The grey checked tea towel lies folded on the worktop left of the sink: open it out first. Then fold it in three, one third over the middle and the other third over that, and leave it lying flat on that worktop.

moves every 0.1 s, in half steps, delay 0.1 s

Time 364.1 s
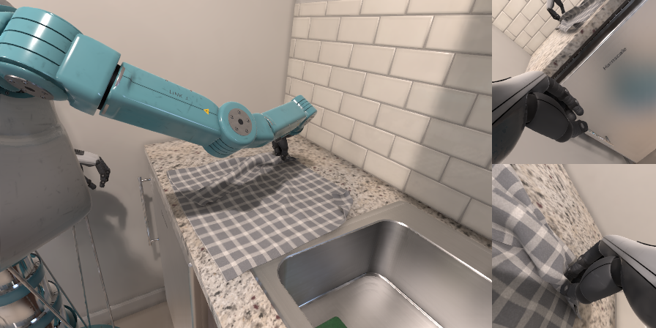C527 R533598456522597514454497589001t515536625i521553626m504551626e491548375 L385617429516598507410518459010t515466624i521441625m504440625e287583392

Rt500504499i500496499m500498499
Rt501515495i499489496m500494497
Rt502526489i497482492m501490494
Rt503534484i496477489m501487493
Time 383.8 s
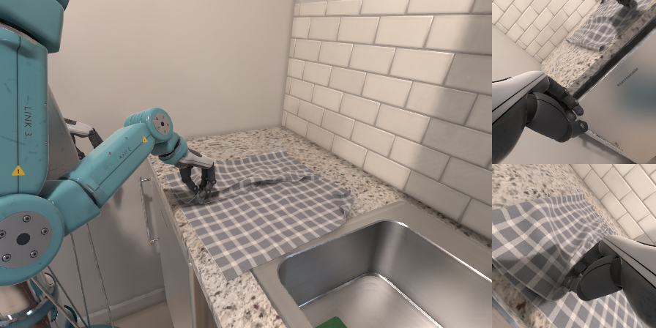C527 R472595389500600500579500561000t517547621i518555625m504552624e433555304 L385594429516598507410518459010t515466624i521441625m504440625e287560393

R486520491500516500500e486498497
R493514496500508500500e492500499
R497508497i502481492e497500501
hold
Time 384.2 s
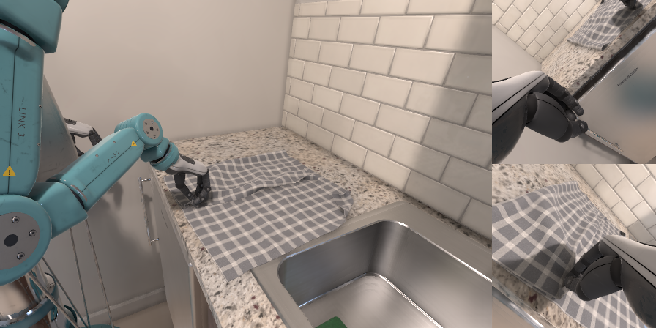C527 R469598387500600500586500551000t517547621i518555625m504553624e430554303 L384594429516598507410518459010t515466624i521441625m504440625e287560393

hold
Rt502519490m501492496
hold
hold
hold
hold
hold
hold
hold
hold
hold
R500500500
hold
hold
hold
hold
hold
hold
hold
hold
hold
Ri502481491
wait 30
R503504505499502502500e509502505
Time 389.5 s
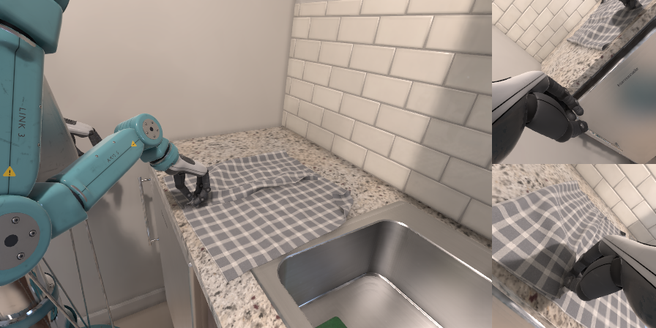C527 R469598387500600500586500551000t517547621i519555625m504553625e430554303 L385594429516598507410518459010t515466624i521441625m504440625e287560393

R505506510499504502500e518506510
R508508513500506500500e521506513
R509508511500506500500e518506510
Re511502506
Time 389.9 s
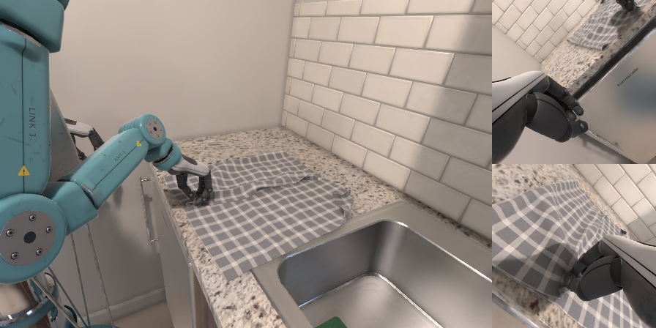C527 R470600389500600500588500548000t517547621i519555625m504553625e433555305 L385594429516598507410518459010t515466624i521441625m504440625e287559393

hold
hold
hold
hold
hold
R500502500
hold
R500504500
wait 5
Rt501512494i501487494m500496497
Rt499494501i501501499m500507500
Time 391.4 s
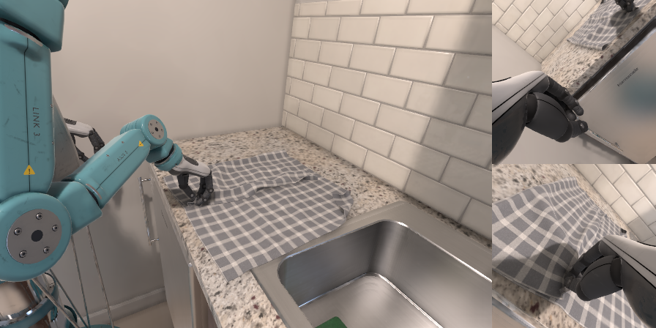C527 R470600389499600500588501548000t517547621i519555625m504553625e434555305 L384594429516598507410518459010t515466624i521441625m504440625e287559393

Rt498479503i501512500m500512500
Rt498475504i500512500m500513500
Rt499477503i500513501m500514501
Rt500490501m500509501
